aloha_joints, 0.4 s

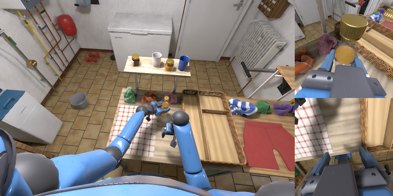R joints -20 -4 120 0 -115 20, 374 -110 180, 0 0 -100, 0 -100 0, 94. L joints -18 14 67 53 -38 -65, 608 -74 126, 53 -69 -49, -79 -61 -1, 56. Torso joints 802. Base. Head 6 54. Camera 103 7 918, 58 6 -81, 10 -99 0
[-0.321, 0.243, 1.166, 0.928, -0.655, -1.140, 0.60, -0.344, -0.078, 2.092, 0.000, -2.010, 0.343, 1.00, 0.802, 0.000, 0.000, 0.000, 0.100, 0.946]

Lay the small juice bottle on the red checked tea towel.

[-0.262, 0.154, 1.434, 0.666, -0.968, -0.987, 0.52, -0.345, -0.080, 2.093, -0.001, -2.009, 0.344, 1.00, 0.802, 0.000, 0.000, 0.000, 0.100, 0.946]
